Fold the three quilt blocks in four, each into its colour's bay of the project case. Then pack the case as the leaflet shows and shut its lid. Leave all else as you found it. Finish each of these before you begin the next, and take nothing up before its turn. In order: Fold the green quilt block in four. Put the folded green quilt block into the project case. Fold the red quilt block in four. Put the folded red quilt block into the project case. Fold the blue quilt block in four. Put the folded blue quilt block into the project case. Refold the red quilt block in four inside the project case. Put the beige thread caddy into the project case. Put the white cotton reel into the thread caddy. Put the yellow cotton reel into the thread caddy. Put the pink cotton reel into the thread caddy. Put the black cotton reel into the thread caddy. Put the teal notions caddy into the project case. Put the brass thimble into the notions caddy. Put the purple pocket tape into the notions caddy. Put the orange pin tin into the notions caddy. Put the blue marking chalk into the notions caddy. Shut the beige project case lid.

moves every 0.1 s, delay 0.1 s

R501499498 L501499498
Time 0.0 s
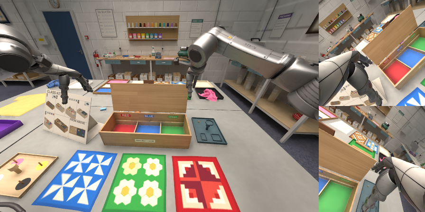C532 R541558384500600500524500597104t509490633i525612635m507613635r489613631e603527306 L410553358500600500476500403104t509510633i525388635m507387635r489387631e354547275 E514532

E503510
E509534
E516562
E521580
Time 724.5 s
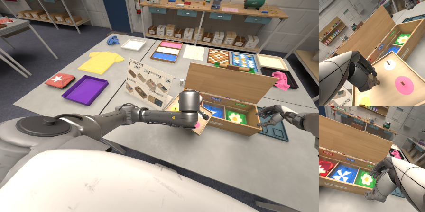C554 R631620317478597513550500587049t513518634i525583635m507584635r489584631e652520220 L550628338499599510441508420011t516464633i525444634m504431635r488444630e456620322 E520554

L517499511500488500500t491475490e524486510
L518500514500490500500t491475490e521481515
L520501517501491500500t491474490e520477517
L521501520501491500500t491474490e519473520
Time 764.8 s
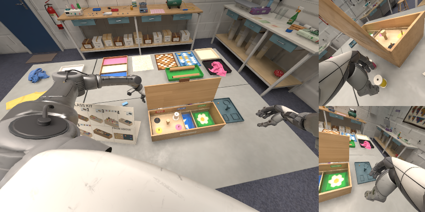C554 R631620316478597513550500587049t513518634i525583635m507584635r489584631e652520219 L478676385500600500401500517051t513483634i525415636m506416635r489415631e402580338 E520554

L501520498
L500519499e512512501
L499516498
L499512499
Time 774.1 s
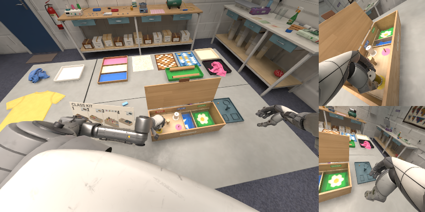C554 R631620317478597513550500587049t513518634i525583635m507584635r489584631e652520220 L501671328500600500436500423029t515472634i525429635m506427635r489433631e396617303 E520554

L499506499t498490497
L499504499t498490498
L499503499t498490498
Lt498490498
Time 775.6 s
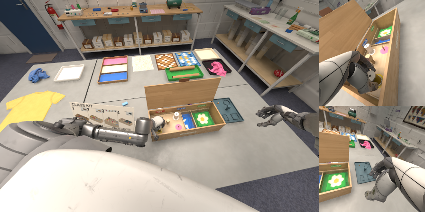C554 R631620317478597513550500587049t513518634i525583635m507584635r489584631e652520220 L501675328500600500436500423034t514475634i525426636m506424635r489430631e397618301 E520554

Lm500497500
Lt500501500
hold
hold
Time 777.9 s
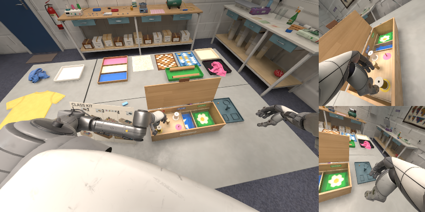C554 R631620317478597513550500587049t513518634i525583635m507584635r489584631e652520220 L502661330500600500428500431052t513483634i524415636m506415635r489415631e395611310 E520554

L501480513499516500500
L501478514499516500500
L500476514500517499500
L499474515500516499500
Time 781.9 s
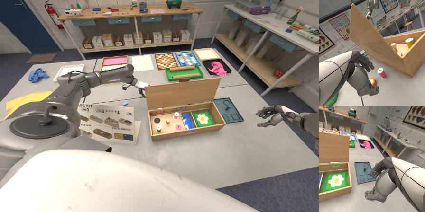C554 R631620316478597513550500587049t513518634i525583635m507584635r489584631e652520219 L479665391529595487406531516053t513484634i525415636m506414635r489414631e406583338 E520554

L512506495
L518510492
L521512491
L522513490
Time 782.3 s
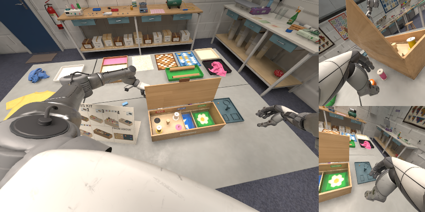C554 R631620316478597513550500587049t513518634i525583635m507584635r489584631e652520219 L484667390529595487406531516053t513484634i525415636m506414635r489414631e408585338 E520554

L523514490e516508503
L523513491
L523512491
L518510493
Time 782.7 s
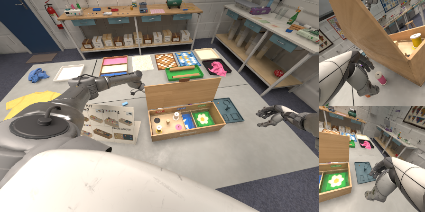C554 R631620316478597513550500587049t513518634i525583635m507584635r489584631e652520219 L494673386529595487406531516053t513484634i525415636m506414635r489414631e413589339 E520554

L513508494
L506503496
L502501498
L499499500
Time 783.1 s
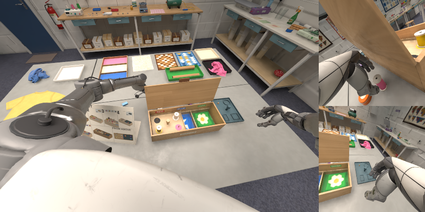C554 R631620316478597513550500587049t513518634i525583635m507584635r489584631e652520219 L500677384529595487406531516053t513484634i525415636m506414635r489414631e417592339 E520554

hold
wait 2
L503503498
L506507497
L507511496
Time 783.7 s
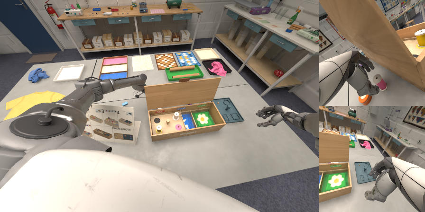C554 R631620316478597513550500587049t513518634i525583635m507584635r489584631e652520219 L501678384529595487406531516053t513484634i525415636m506414635r489414631e418593339 E520554

L507514497
L504517498
L501518498
L499516498
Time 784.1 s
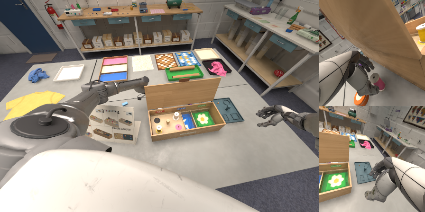C554 R631620316478597513550500587049t513518634i525583635m507584635r489584631e652520219 L504684383529595487406531516053t513484634i525415636m506414635r489414631e423597338 E520554

L499512499
hold
hold
L499499499
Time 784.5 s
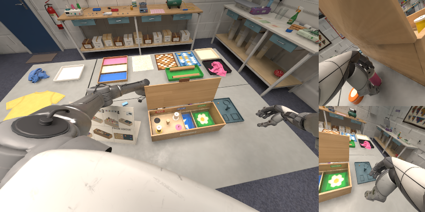C554 R631620316478597513550500587049t513518634i525583635m507584635r489584631e652520219 L504689383529595487406531516053t513484634i525415636m506414635r489414631e427601337 E520554

hold
Lt501497500i500502500m500502500r500502500
Lt501493500i500505500m500505500r500505500
Lt502491500i500508500m500508500r500508500
Lt502490500i500510500m500510500r500510500
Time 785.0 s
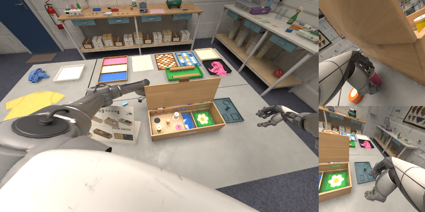C554 R631620316478597513550500587049t513518634i525583635m507584635r489584631e652520219 L504690383529595487406531516045t514480634i525418636m506418635r489417631e427600337 E520554

Lt502490500i500511500m500511500r500511500
Lt500498500i500502500m500501500r500506500
Lt500494498i500503499m500500499r500504500
Lt501488497i499505498m500501499
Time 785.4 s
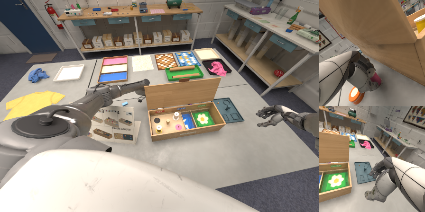C554 R631620316478597513550500587049t513518634i525583635m507584635r489584631e652520219 L504689383529595487406531516032t515473635i525425636m506425636r489428631e427600337 E520554

Lt501488497i499506498m500503499
Lt501488497i499508498m500504499r500501500
Lt501489497r500502500
Lt500489497m500504499
Lt500489497
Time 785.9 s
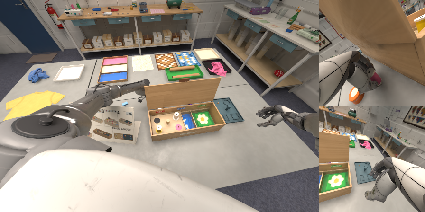C554 R631620316478597513550500587049t513518634i525583635m507584635r489584631e652520219 L504690383529595487406531516029t515471634i525426635m506426635r489431631e427600337 E520554

Lt500489497
Lt500489497
Lt500489497
Lt500489498
Lt500489498
Lt500488497
Lt500488497
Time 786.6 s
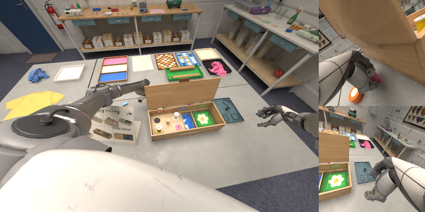C554 R631620316478597513550500587049t513518634i525583635m507584635r489584631e652520219 L504689383529595487406531516029t515471634i525426635m506426635r489431631e427600337 E520554

Lt500488497
L499497499t500488497
L497487500t500488497e495491505
L494476501t500488497e486484506
L489469503t500488497e480481505
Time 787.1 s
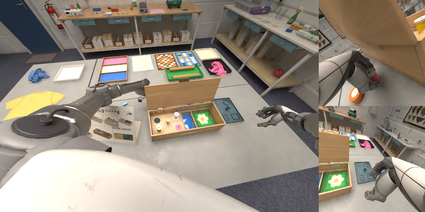C554 R631620316478597513550500587049t513518634i525583635m507584635r489584631e652520219 L503688383529595487406531516029t515471634i525426635m506426635r489431631e425599338 E520554

L481468505t500488497e479481503
L472471508t500489497e480483502
L464475512t500489497e482484500
L460477513t500488497e483486499
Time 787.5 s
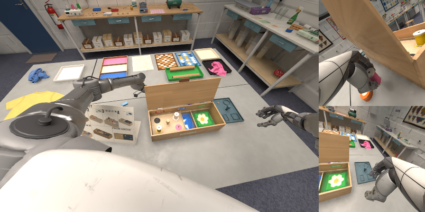C554 R631620316478597513550500587049t513518634i525583635m507584635r489584631e652520219 L496675386529595488406530516029t515471634i525426635m506426635r489431631e414590339 E520554

L460475513t500488497e484486499
L463472510t500488497e483484499
L467468507t499489497e482481499
L471465505t499489497e482479498
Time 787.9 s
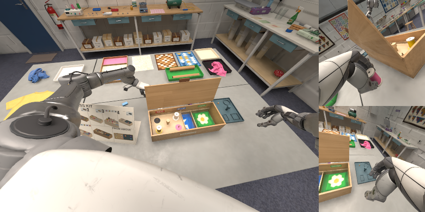C554 R631620316478597513550500587049t513518634i525583635m507584635r489584631e652520219 L479664391529595488406531516029t515471634i525426635m506426635r489431631e405583338 E520554

L472462505t499488497e483477498
L474460504t499488497
L476458503t499489498
L482458501t499489498
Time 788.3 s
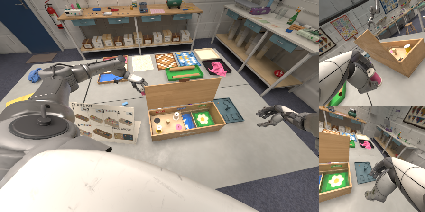C554 R631620316478597513550500587049t513518634i525583635m507584635r489584631e652520219 L467648394529595488406531516029t515471634i525426635m506426635r489431631e396573336 E520554

L488457500t499488497e489476498
L495455497500498502500t499488497e487471496
L500452493501497504500t499488497e486468495
L502449487501497504500t499488497e483465490
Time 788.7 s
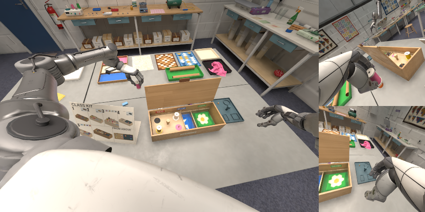C554 R631620316478597513550500587049t513518634i525583635m507584635r489584631e653520219 L462630394528595489406530515029t515471634i525426635m506426635r489432631e389561334 E520554

L503447482501496504500t499488497e483464488
L504450478501496504500t499488497e484466485
L504457476500496504500t499488497e487469486
L505470476500496504500t499488497
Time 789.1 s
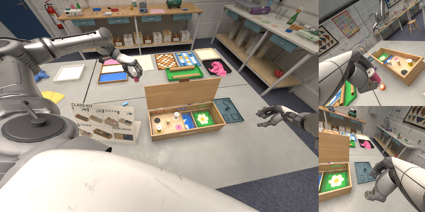C554 R631620316478597513550500587049t513518634i525583635m507584635r489584631e652520219 L463609388522597492403523510029t515471634i525426635m506426635r489432631e380545328 E520554

L507483476500496504500t499489497
L514493475500496503500t499489497
L518500475500496501500t499488497
L514501483500497500500t499488497
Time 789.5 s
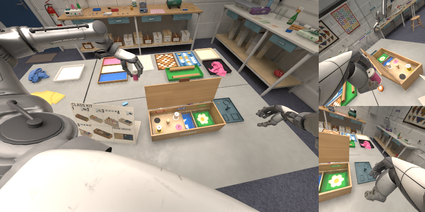C554 R631620316478597513550500587049t513518634i525583635m507584635r489584631e652520219 L466600378516598494401516504029t515471634i525426635m506426635r489432631e376536323 E520554

Lt499488497
L500499498t499488497
Lt498489497
L502500497t498489497
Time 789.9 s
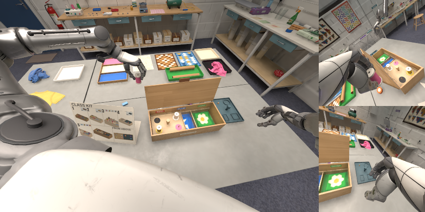C554 R631620316478597513550500587049t513518634i525583635m507584635r489584631e652520219 L470601374516599494401516501029t515471634i525426635m506426635r489432631e375535322 E520554

L516502486500498501500t498488497
L531504474500495502500t498488497
L540506468501494502500t498488497
L543507468501495501500t498488497
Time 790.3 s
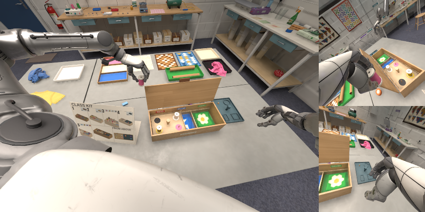C554 R631620316478597513550500587049t513518634i525583635m507584635r489584631e653520219 L477602369515599494401514498029t515471634i525426635m506426635r489432631e377535323 E520554

L543509470500495501500t498488497
L540511474500494500500t498489497
L538512477501495498500t498489497
L538514477501495495500t498488497
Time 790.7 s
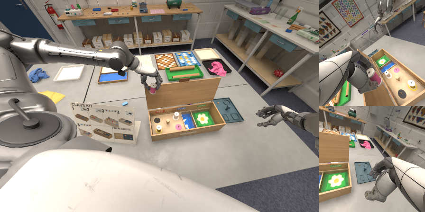C554 R631620317478597513550500587049t513518634i525583635m507584635r489584631e652520219 L494606357512599495401512490029t515471634i525426635m506426635r489432631e382540330 E520554

L539516478501495494500t498489497
L541520479501495494500t498489497
L541524481501495495500t498489497
L540527483501495495500t498489497
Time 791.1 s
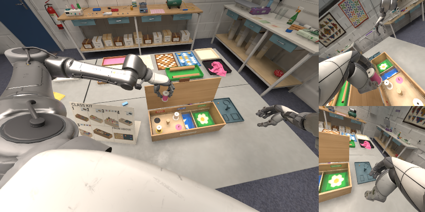C554 R631620316478597513550500587049t513518634i525583635m507584635r489584631e652520219 L512613348519598497403518483029t515471634i525426635m506426635r489432631e390559336 E520554

L538529484501495495500t498489497
L535531484501495495500t498489498e530560494
L528533485501495495500t498489498e526556486
L522534486502495495500t498489497e520554479
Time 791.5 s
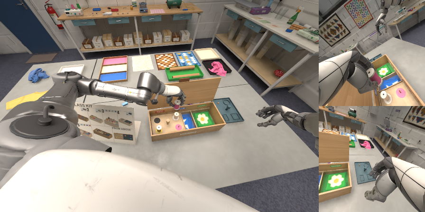C554 R631620316478597513550500587049t513518634i525583635m507584635r489584631e652520219 L528625342525597499406524476029t515471634i525426635m506426635r489432631e403584337 E520554

L513535487502495495500t498488497e512548475
L506537489501496496500t498488497e506541473
L503539491t497489497
L502541492t497489497
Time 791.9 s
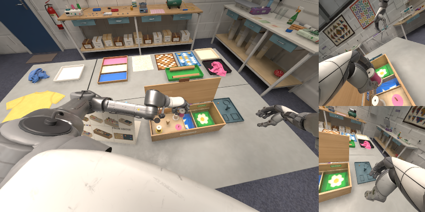C554 R631620316478597513550500587049t513518634i525583635m507584635r489584631e652520219 L535640337531595502409530471029t515471634i525426635m506426635r489432631e408604327 E520554

L500544493t497489497
L499545494t497489497
L499538495t497489497
L498529496t497489497
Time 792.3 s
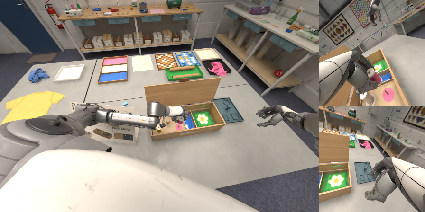C554 R631620316478597513550500587049t513518634i525583635m507584635r489584631e652520219 L537658334532595502410531470029t515471634i525426635m506426635r489432631e410615317 E520554

L498516498t497489497
Lt497489497
Lt497489497
Lt497489497
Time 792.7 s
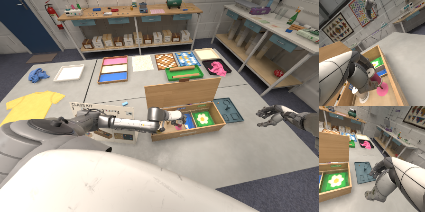C554 R631620317478597513550500587049t513518634i525583635m507584635r489584631e652520219 L536667333532595502410531470029t515471634i525426635m506426635r489432631e411619313 E520554

Lt497489497
L499499500501500501500t497489497i500507499
L499500500501500502500t497489497
L499500500501500503500t497489497
L499501500501500504500t497488497m501504499
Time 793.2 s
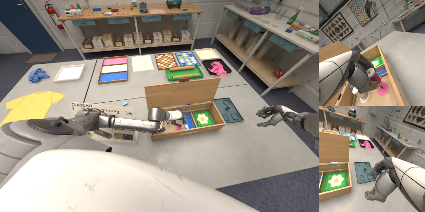C554 R631620317478597513550500587049t513518634i525583635m507584635r489584631e652520220 L536667334530595503409529470029t515471634i525426635m506426635r489432631e411619314 E520554

L499502500501500503500t497488497
L499503500t497488497m500504499
L498504499t497488497i499507498
L498504499t497488497
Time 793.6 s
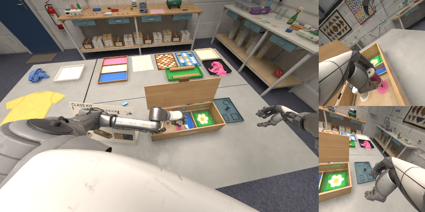C554 R631620317478597513550500587049t513518634i525583635m507584635r489584631e652520219 L536668334526596504408527471029t515471634i526427635m507426635r489432631e413619315 E520554

L499504499t497488497
L499504499t497488497
L498504500t497488497
L498503500t497488498
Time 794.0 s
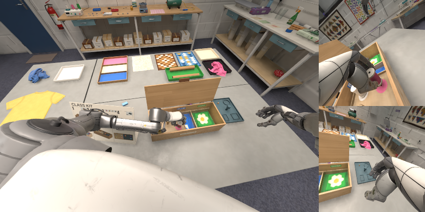C554 R631620317478597513550500587049t513518634i525583635m507584635r489584631e652520219 L536670334527596504408527471029t515471634i526427635m507427635r489432631e413619314 E520554

Lt497488498
Lt497488497
Lt497488497
Lt497488497
Lt497488497
L499501499t497488497
